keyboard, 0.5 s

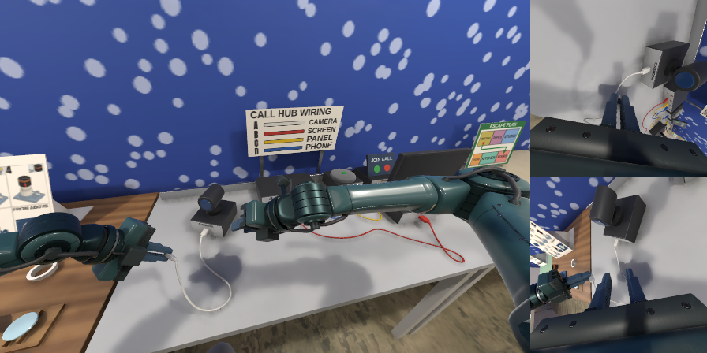R -58 342 307, -66 67 35, 75 57 32, 26. L -252 399 273, 39 82 42, 41 -56 71, 8. Base. Camera 508, 0 53 85, 100 0 0

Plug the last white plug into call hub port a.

L> d48 r17 w24 i9 e17 l6 x8
